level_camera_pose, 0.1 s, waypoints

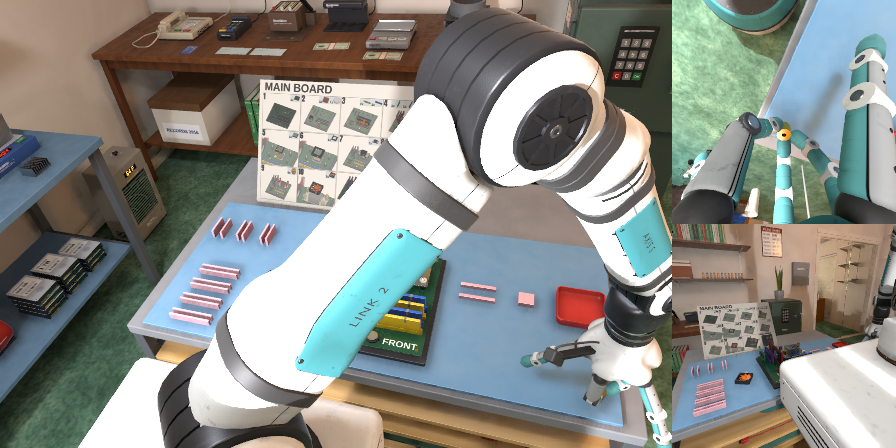R 336 743 423, 0 100 0, 72 0 70, 14, tips 0 -15 147, 106 -35 135, 9 12 147, -9 12 147, -103 -33 138. Base. Camera 792, -7 65 75, 100 10 0
R584686356500600500572500570014t500500500i500500500m500500500r500500500l500500500 B500500500

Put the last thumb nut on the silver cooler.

R581682359500600500572500570000t500503498i501500499m498498498r502498498
